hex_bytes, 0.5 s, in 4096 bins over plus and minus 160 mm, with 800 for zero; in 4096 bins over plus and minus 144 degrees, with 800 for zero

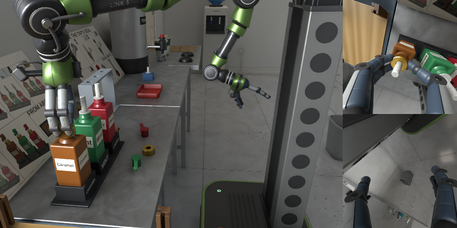R 372 483 1224, 66 75 7, -63 50 60, 126, tips 0 -75 146, 12 74 147, -12 74 147. L -225 262 533, 2 98 -18, -9 18 98, 26, tips 0 23 144, 12 -21 146, -12 -21 146. Base. Camera 1217, -1 41 91, 100 2 0

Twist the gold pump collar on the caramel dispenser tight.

8008008008008008000008008008008008008008008008007EA7F28007FD89CB4FE78800800800800800800800800800800800800
